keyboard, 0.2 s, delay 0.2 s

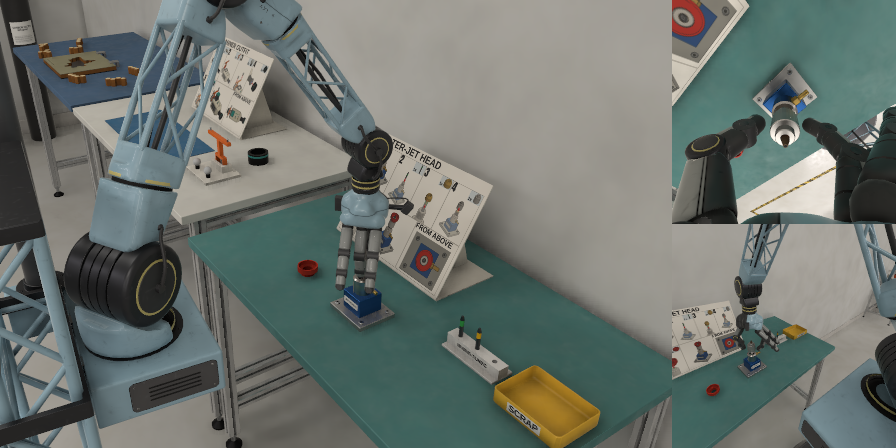R 61 793 1275, 0 100 0, -18 0 -98, 50, tips 0 -38 176, 30 124 157, 0 36 178, -30 124 157. Camera 1734, 0 48 88, 100 0 0

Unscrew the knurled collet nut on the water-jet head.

> x17 thumb 0 3 0 middle 0 -3 0
